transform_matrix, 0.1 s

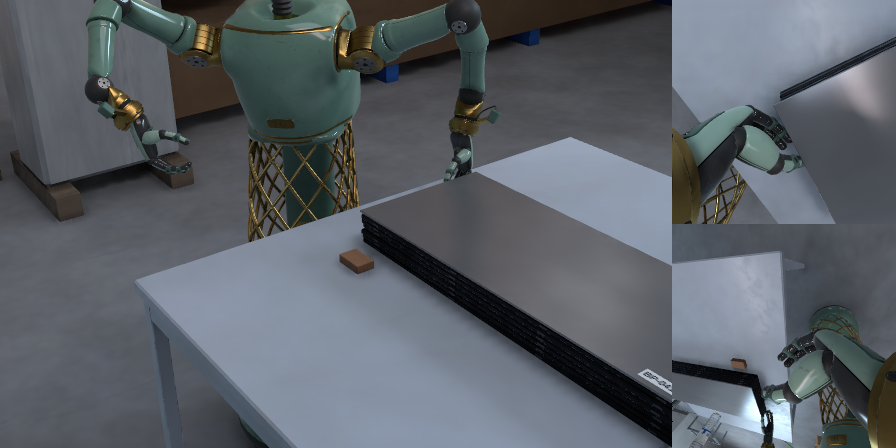R 409 -113 205, 6 99 -12, -6 -12 -99, 40, tips 13 13 105, 18 65 105, 4 66 106. L 160 371 54, 84 -35 -42, 39 -16 91, 20, tips 13 -21 105, 18 -54 105, 3 -53 105. Camera 1995 542 904, -87 -20 -45, -20 98 -4
right matrix: 0.996 -0.056 0.064 0.409 -0.070 -0.115 0.991 -0.113 -0.048 -0.992 -0.119 0.205; gripper: 0.040; thumb: 0.013 0.013 0.105; index: 0.018 0.065 0.105; middle: 0.004 0.066 0.106
left matrix: 0.384 0.388 0.838 0.160 0.923 -0.161 -0.348 0.371 0.000 0.908 -0.420 0.054; gripper: 0.020; thumb: 0.013 -0.021 0.105; index: 0.018 -0.054 0.105; middle: 0.003 -0.053 0.105

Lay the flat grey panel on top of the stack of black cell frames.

right matrix: 0.996 -0.056 0.064 0.409 -0.070 -0.115 0.991 -0.113 -0.048 -0.992 -0.118 0.205; index: 0.018 0.065 0.106
left matrix: 0.383 0.388 0.838 0.153 0.924 -0.160 -0.348 0.362 -0.001 0.908 -0.419 0.076; thumb: 0.016 -0.021 0.105; index: 0.018 -0.053 0.105; middle: 0.003 -0.054 0.105
